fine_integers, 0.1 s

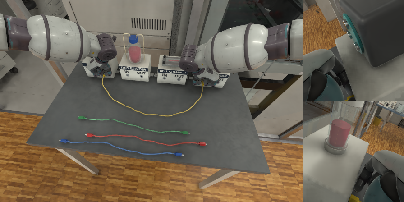R 752 -201 35, 20 0 -98, 4 -100 1, 13, tips 24 34 134, 26 82 135, 9 55 92. L 753 353 36, 16 -14 -98, -3 -99 14, 0, tips 26 -42 133, 28 -69 136, 9 -55 78. Base. Head 7 53. Camera 164 9 630, 60 7 -80, 12 -99 0
75210,-20143,3534,31223,564,3109,1342,2384,3432,13357,2574,8174,13507,885,5454,9236,75253,35291,3637,29904,-222,2502,0,2580,-4245,13324,2780,-6896,13604,899,-5539,7834,0,0,0,1224,9255

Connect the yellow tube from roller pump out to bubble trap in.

75180,-20151,3559,31223,565,3120,1305,2394,3440,13358,2562,8160,13497,886,5444,9196,75168,35281,3734,29902,-221,2525,0,2522,-4206,13318,2774,-6991,13601,897,-5541,7824,-4,-4,2,1232,9251
